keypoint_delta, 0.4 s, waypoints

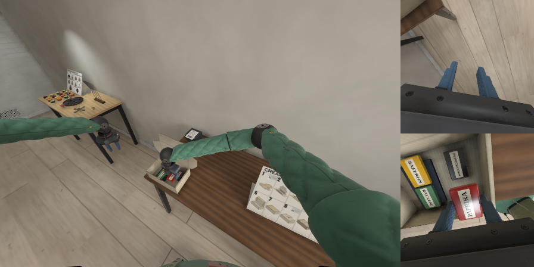R -177 793 469, 0 100 -1, 88 -1 -48, 49. L -566 674 596, 0 100 0, -94 0 -34, 39. Base. Head 0 41. Camera 906, 0 67 74, 100 0 0

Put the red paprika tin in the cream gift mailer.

R490568501503500500494501505 L500500500 B500500500 E502500
